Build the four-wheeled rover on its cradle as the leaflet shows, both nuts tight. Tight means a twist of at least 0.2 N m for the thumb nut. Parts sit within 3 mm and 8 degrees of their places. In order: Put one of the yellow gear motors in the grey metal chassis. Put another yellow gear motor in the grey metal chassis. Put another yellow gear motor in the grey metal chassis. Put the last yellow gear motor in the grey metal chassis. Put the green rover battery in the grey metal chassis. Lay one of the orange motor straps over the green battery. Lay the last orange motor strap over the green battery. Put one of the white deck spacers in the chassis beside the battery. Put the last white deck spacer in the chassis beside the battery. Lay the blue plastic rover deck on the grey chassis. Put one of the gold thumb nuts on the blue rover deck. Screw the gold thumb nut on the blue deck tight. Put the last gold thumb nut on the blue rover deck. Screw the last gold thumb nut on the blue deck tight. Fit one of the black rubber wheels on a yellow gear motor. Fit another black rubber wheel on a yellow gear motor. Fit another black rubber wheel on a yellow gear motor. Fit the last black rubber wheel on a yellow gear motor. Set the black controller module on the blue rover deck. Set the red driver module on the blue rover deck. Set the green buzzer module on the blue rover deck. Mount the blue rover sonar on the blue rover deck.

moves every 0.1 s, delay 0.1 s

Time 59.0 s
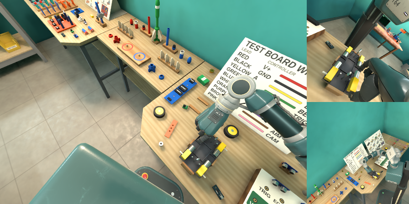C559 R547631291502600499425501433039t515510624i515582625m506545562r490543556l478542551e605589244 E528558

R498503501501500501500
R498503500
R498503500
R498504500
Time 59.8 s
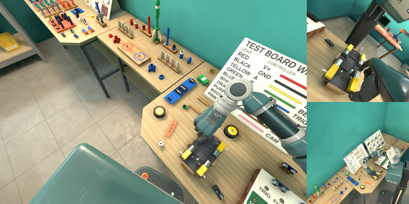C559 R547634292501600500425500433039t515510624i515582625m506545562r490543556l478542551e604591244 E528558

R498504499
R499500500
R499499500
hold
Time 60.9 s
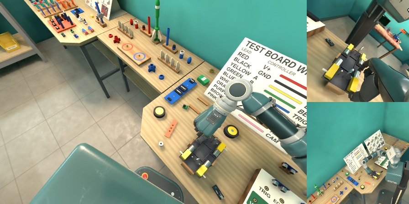C559 R547635292501600500425500433040t515509624i515582625m506545562r490543556l478542551e604591244 E528558

Rt500498500i500501500
Rt500498500i500502500
Rt500496500i500505500m500500501
Rt500496500i500507500m500499505r500499502l500500503
Rt500498500i500505500m500499506r500498506l500499504
Ri500502500m500500506r500499504l501498506
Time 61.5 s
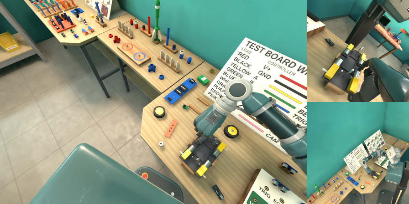C559 R547635292501600500425500433048t515504624i515589625m506545564r490543556l478542552e604591244 E528558

Rm500500506r500497504
Rm500499505r500498504l500500502
Rl500500502
R499495499m500500502
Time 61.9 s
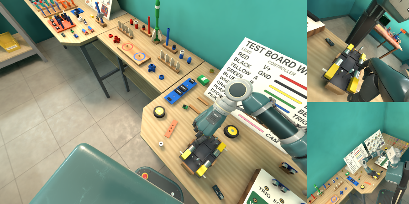C559 R547635292501600500425500433049t515503624i515590625m506544572r490539563l479540557e604591244 E528558

R499488500m500500501r500501501
R499474506501507501500r500501501
R500460513501516501500r500501501l500499501
R502458525502526501500
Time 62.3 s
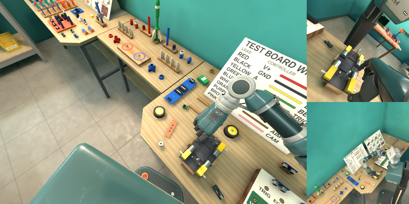C559 R547629293500600500423500436049t515503624i515590625m506544574r490540565l478540559e605589244 E528558

R504464537503533501500r500500501
R504472543503537501500
R504478543503538501500e503490502
R503483542504539500500e503491501
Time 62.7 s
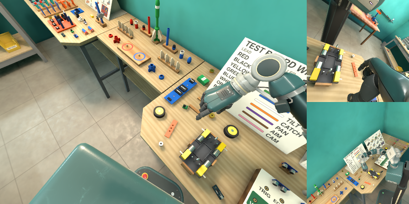C559 R548613307499600504403500476049t515503624i515590625m506544574r490540566l478539560e607584245 E528558

R504485541504539499500e502493502
R503487540504539499500e500494505
R503489540504538499500e499494507
R503492540504538498500
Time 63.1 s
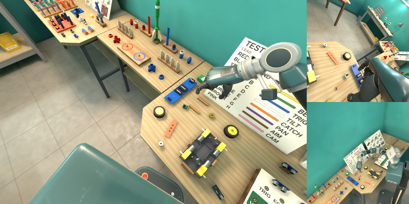C559 R551606325503600507406500533049t515503624i515590625m506544574r490540566l478539560e607580247 E528558

R503494540504539497500
R503496540503539497500
R504497540503538496500
R504499540502538496500
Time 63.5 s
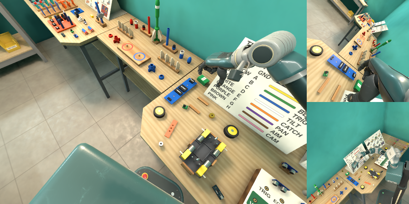C559 R553603342510599507439500579049t515503624i515590625m506543574r490540566l478539560e605578254 E528558

R504501541502539495500
R505506541501539495500
R506509541501539495500
R508515540500539495500
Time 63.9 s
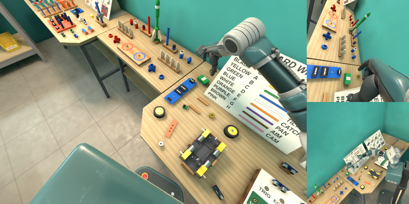C559 R556604360517599501491501600049t515503624i515590625m506543574r490540566l478539560e595576268 E528558

R509521538500538495500
R509530532499537495500e451499535
R509537525498536495500e448498531
R509543514498533496500e451496527
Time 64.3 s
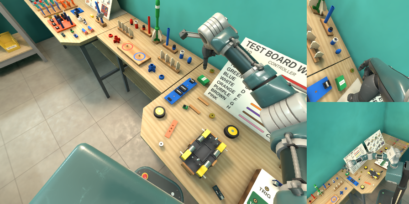C559 R560613375519598489545501589049t515503624i515590625m506544574r490540566l478539560e577575284 E528558

R509546504498530496500e453497520
R509541499499525496500e455501515
R505528496500515498500
R502515496
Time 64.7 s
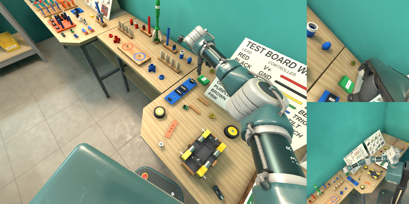C559 R564631379516596478579501561049t515503624i515590625m506543574r490540566l478539560e557574292 E528558

R501505497
R499502498500500499500
R499500498
hold
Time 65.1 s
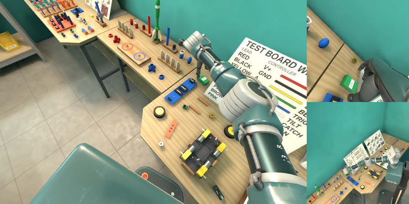C559 R565635378515596478582500557049t515503624i515590625m506543574r490540566l478539560e555576293 E528558

hold
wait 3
R499500498
hold
hold
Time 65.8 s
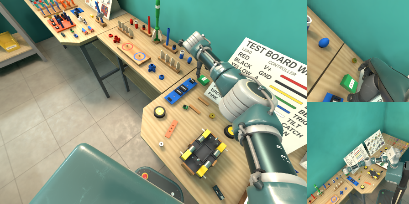C559 R565635378516596478582500557049t515503624i515590625m506543574r490540566l478539560e555576293 E528558

R501505496t500501500i500498500
R502512493t500506500i500493500
R503518492499501499500t500510500i500494500
R504519492t500504500i500494500
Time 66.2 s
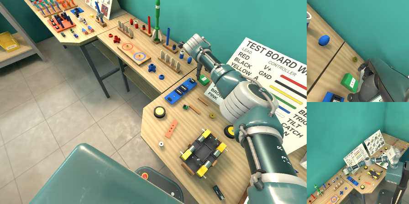C559 R565638376516596477582500557046t515505624i515588625m506543574r490540566l478539560e557578292 E528558

R503515493t500503500i500495500
R502509495i500498500
R500504498t500508500i500492500m500500499r500501499l501500499
Rt500503500i500499500m500500501r500501500l501500500
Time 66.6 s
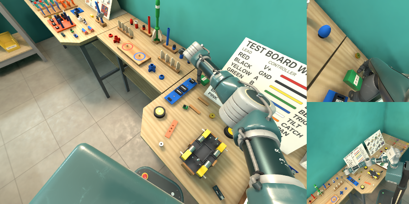C559 R567644374516596477583500556036t515511624i515581625m506543574r490540566l478539560e557581291 E528558

Rt500506499i500493499m500500499r500500499l500500499
Rt500498500i500502500m500500501r500500501l500501500
Rt500501500i500498500l500501500
Rt500504500i500496500l500500501
Rt500505500i500496500
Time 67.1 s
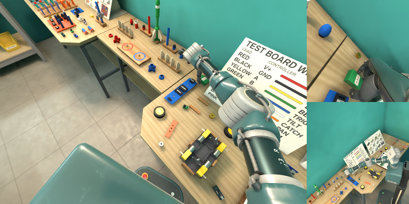C559 R567645374516596477583500556029t515516624i515576625m506543575r490540566l479540559e557581291 E528558

Rt500505500i500496500
Rt500504500i500496500
Rt500504500
Rt500504500i500496500
Rm500500499r500500499l500500499
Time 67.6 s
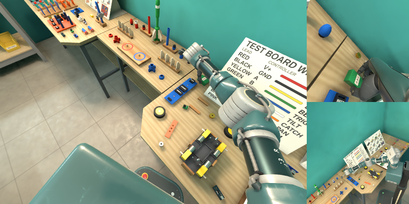C559 R567645374516596477583500556020t515522624i515571625m506543575r490540566l478539560e557581291 E528558

Rt500511497i501489497m500500497r500500497l501500497
Rt501519495i502481495
Rt502520494i503480494m500500497r500500497l501501497
Rt502521494i503479494m500500497r500500497l501500497
Rm500500497r500500497l500500498
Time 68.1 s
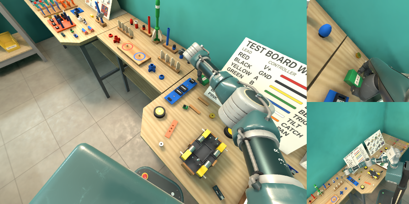C559 R567645374516596477583500556017t515524624i516569625m506543571r490540563l479540556e557581291 E528558

Rm500500497r500500497l500500498
Rm500500497r500500497l500500498
R499498498
R499490498500499500500m500500497r499501497l500501498
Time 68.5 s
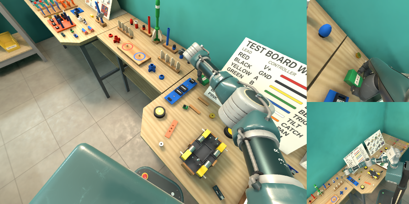C559 R567645374516596477583500556017t515524624i516569625m506544567r491540559l479540554e557581291 E528558

R498481499500496500500
R491469501500483498500
R483461502500469497500m500501498r500501499l500501499e536485491
R476460501499461497500e536482490
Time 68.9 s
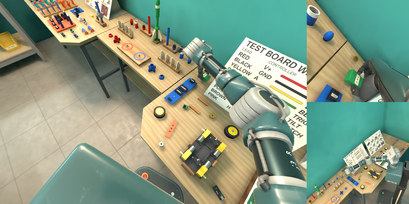C559 R565635375522595480572498570017t515524624i515569625m506544565r490541557l478541552e563580289 E528558

R471464498497459497500e530482490
R468465493494459497500m500501499r500502499
R468462487492459497500
R471457476488462497500
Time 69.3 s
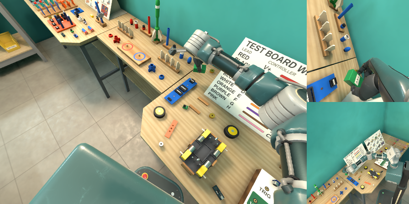C559 R553620374535593492520501598018t515524624i515569625m506545563r490543556l478541551e577572284 E528558

R475453465486467496500
R484455456488478496500e520472489
R493461452493489498500
R499474460
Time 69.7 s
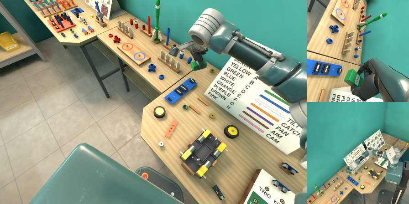C559 R545601358544589493480517596018t515524624i515569625m506545562r490543556l478541551e586561280 E528558

R502486473498500500500
R501496486
hold
R499499499
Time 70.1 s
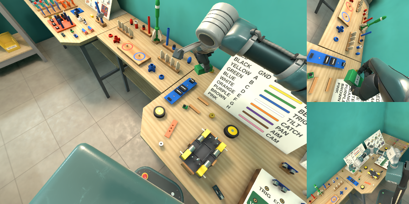C559 R546596348544589492478519596018t515524624i515569625m506545562r490543556l478541551e592558275 E528558

R499499500
hold
hold
hold
R498500500
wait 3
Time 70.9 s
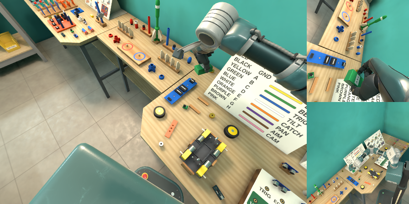C559 R546596348544589492479519596018t515524624i515569625m506545562r490543556l478541551e592558275 E528558

B499501497
B496506485
B492514468
B488522451
B485527440
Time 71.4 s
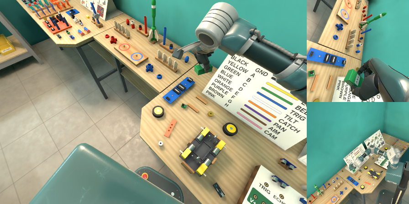C559 R546596348544589491479519596018t515524624i515569625m506545562r490543556l478541551e591558275 E528558

B484529434
B484529434
B485527439
B488522450
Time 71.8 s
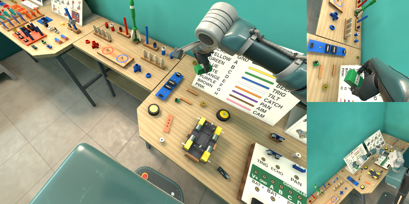C559 R546596348544589492479519596018t515524624i515569625m506545562r490543556l478541551e592558276 E528558

B492515465
B496507483
B497503490
B493505482
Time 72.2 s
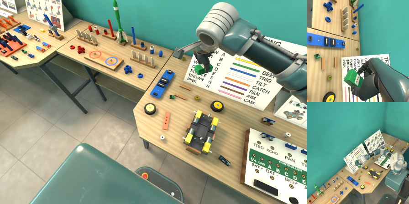C559 R547596349544589492479519596018t515524624i515569625m506545562r490543556l478541551e593558275 E528558

B486511463
B480516447
B476520437
B475521433
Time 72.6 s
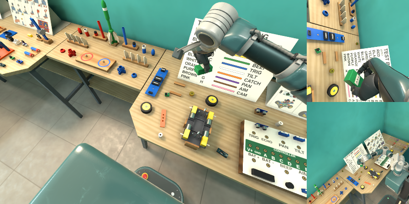C559 R546596348544589492479519596018t515524624i515569625m506545562r490543556l478541551e592558275 E528558

B476521433
B478519440
B482515451
B488510467
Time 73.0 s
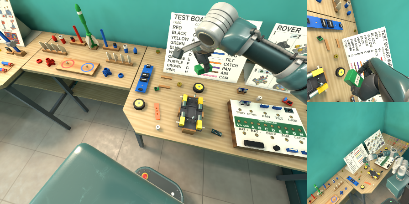C559 R546596349544589492479519596018t515524624i515569625m506545562r490543556l478541551e592558276 E528558

B495505484
R500500501
hold
hold
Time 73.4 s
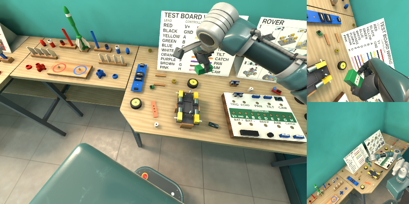C559 R547596349544589492479519596018t515524624i515569625m506545562r490543556l478541551e593558276 E528558

hold
hold
hold
hold
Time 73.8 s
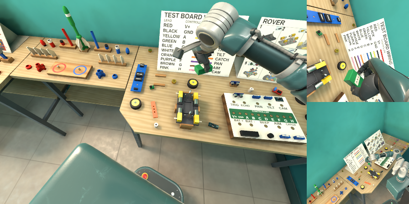C559 R546596348544589492479519596018t515524624i515569625m506545562r490543556l478541551e592558275 E528558

R496498492501492501500
R492498483502483503500
R490510474503473506500
R488525470503466508500
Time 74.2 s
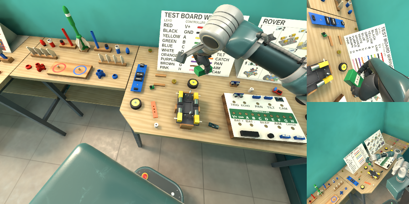C559 R545596345543590498467518593018t515524624i515569625m506545562r490543556l478541551e596559272 E528558

R489533470502463508500
R489535473501463508500
R490537476499463509500
R491540478498463509500
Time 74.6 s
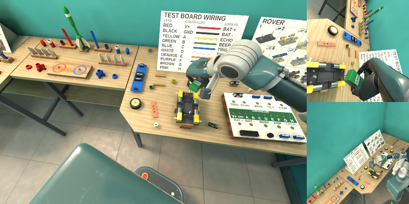C559 R540608334528594520424509564018t515524624i515569625m506545562r490543556l478541551e606570256 E528558

R493543483498467508500
R495543487498472507500
R496531493498483504500e497514496
R498517498e498505500
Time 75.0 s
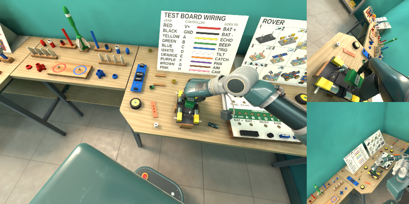C559 R536626327506596526402500521018t515524624i515569625m506545562r490543556l478541551e607580248 E528558

R498506499
hold
hold
hold
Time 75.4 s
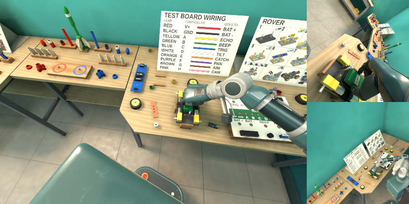C559 R536631326503597525401499515018t515524624i515569625m506545562r490543556l478541551e607581248 E528558

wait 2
R499501500501500500500
R500503501502500499500
R500504501
R500504500
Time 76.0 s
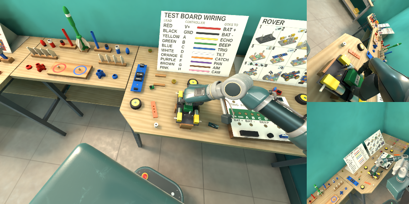C559 R536631327504596526401500516018t515524624i515569625m506545562r490543556l478541551e607581248 E528558

R499504500
R499504500
R499505500
R499506500
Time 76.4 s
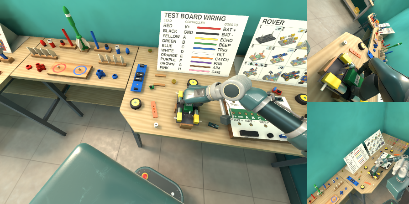C559 R536633327504596527401500516018t515524624i515569625m506545562r490543556l478541551e606582248 E528558

R499499500
hold
R499498500
hold
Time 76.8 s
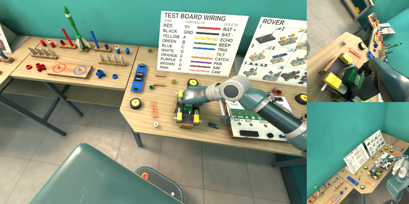C559 R537633327504596527401500516018t515524624i515569625m506545562r490543556l478541551e606582248 E528558

hold
hold
Rt502515497i502484496
Rt501505499i501494499
Rt500499500i500501500
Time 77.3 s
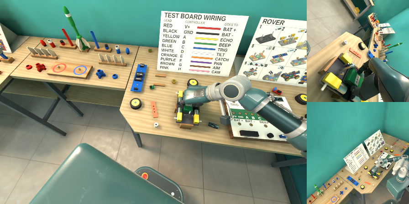C559 R537633327504596527401500516019t515524624i516570625m506545562r490543556l478541551e606583248 E528558

Rt500499500i500501500
Rt500499500i500502500
Rt500498500i500502500
Rt500495500i500505500m500499502r500499501l500499501
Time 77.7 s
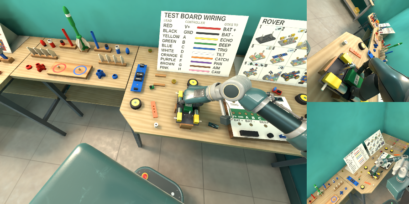C559 R537633327504596527401500516022t515522624i516572625m506545562r490543556l478541551e606582248 E528558

Ri500504500m500499505r500499502l501498503
Rm500500506r500498506l501498505
Rm500500506r500499504l500500504
Rm500500506r500497504l500500503
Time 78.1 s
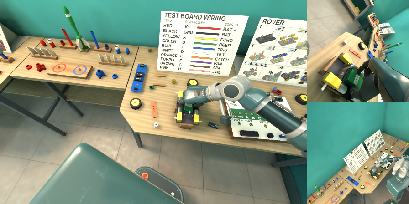C559 R537633327504596527401500516028t515517624i516576625m506545568r490541560l479539555e606582248 E528558

Rm500499505r500498504
R499498500l500500502
R499493500
R498486500r500501501l500500502
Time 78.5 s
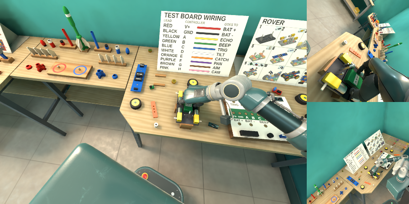C559 R537633327504596527401500516028t515517624i516577625m506544574r490539564l478540558e606582248 E528558

R498479499r500501501
R499476499r500501501
R499481500
R499488500
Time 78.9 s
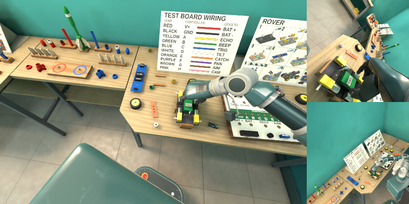C559 R537624327504596527401500516028t515517624i516577625m506544574r490540566l478540559e607579248 E528558

R499494500
hold
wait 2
Rt499499500i499502500
Rt499493501i499509501
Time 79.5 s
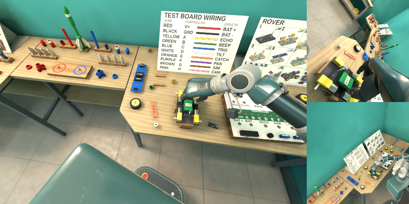C559 R537622327504596527401500516028t515517624i516577625m506544574r490540566l478540559e608578249 E528558

Rt499483501i499519501
Rt500476499i500521499
Rt501478498i501518497
hold
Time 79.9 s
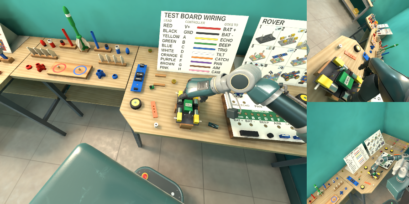C559 R537622327504596527401500516059t515497625i515598626m506544574r490540566l478540559e608578249 E528558

hold
hold
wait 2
R488492502496497500500t500508502i500493502
R475488506492494501500t500514502i500487502
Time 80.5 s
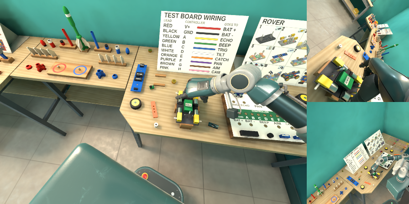C559 R537622327504596527401500516072t515487623i515605624m506544574r490540566l478540559e608578249 E528558

R456496511486491501500t500515500i500485498
R443510513480489501500t500511496i500489495e456502560
R438521514477487500500t500509490i500490488e443505562
R441528512477487499500t500511484i501489485
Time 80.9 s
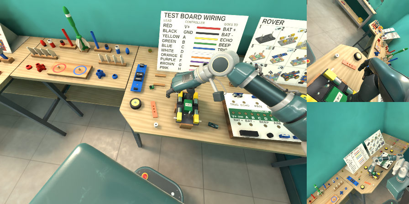C559 R520622330500600507400500503046t516504623i515588623m506544574r490540566l478540559e596577267 E528558

R448536507479489499500t500510486i501490488
R459540503483491498500t500510492i501492495
R477531499490494499500t499503499i499500501l501500500
R492517497t500502499i500498499
